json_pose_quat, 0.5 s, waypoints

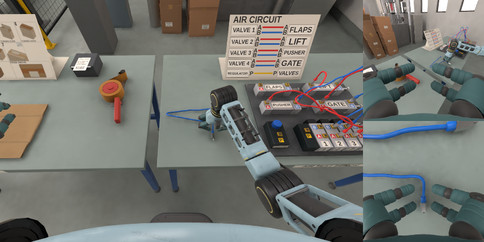R 504 -137 836, 8 -1 -100, -6 -100 1, 26, tips 19 -22 110, 19 21 109, -19 21 109, -19 -21 109. L 374 401 1164, 67 -71 -21, -73 -68 1, 26, tips 19 21 109, 19 -21 109, -19 -21 109, -19 21 109. Base. Head 0 57. Camera 123 2 1478, 54 0 -84, 0 -100 0
{"right": {"position": [0.504, -0.137, 0.836], "rotation": [0.004, 0.999, -0.027, 0.041], "gripper": 0.026, "thumb": [0.019, -0.022, 0.110], "index": [0.019, 0.021, 0.109], "middle": [-0.019, 0.021, 0.109], "ring": [-0.019, -0.021, 0.109]}, "left": {"position": [0.374, 0.401, 1.164], "rotation": [0.252, 0.714, -0.307, 0.576], "gripper": 0.026, "thumb": [0.019, 0.021, 0.109], "index": [0.019, -0.021, 0.109], "middle": [-0.019, -0.021, 0.109], "ring": [-0.019, 0.021, 0.109]}, "base": [0.000, 0.000, 0.000], "head": [0.000, 0.997]}

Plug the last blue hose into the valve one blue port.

{"right": {"position": [0.506, -0.137, 0.814], "thumb": [0.019, -0.022, 0.109]}, "left": {"rotation": [0.253, 0.712, -0.309, 0.577], "gripper": 0.027, "thumb": [0.019, 0.022, 0.109], "index": [0.019, -0.022, 0.109], "ring": [-0.019, 0.022, 0.109]}, "head": [-0.002, 0.996]}
